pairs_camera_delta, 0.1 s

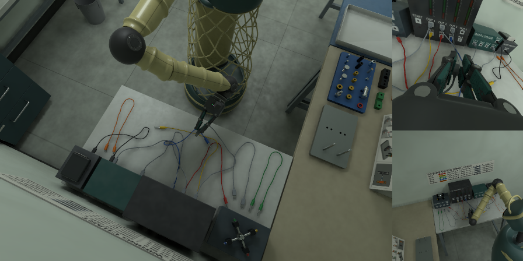R 20 -12 1103, -54 84 7, -82 -54 17, 15. Base. Camera 1175, 2 -32 -95

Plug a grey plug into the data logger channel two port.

position x=-9 y=-9 z=+0 rotation rx=+0.0 ry=-0.1 rz=-0.5 grip=-7 | base forward=+0 left=+0 turn_left=+0.0
